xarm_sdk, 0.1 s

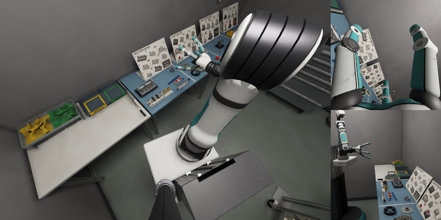R 511 -201 505, 94 34 -7, 34 -85 41, 158, tips 0 -90 147, 85 -28 147, 53 73 147, -53 73 147, -85 -28 147. Base. Camera 0 160 914, 46 -20 -87, -39 -92 0
arm.set_servo_cartesian([510.6, -200.6, 504.5, 99.6, -65.4, 101.4])
arm.set_gripper_position(850)
arm.move_thumb(0.0, -89.8, 146.7)
arm.move_index(85.5, -27.9, 146.7)
arm.move_middle(52.8, 72.8, 146.7)
arm.move_ring(-52.8, 72.8, 146.7)
arm.move_little(-85.5, -27.9, 146.7)
base.move(0.0, 0.0, 0.0)

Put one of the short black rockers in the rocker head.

arm.set_servo_cartesian([511.0, -200.8, 504.4, 99.7, -65.4, 101.4])
base.move(33.9, -42.7, 5.4)
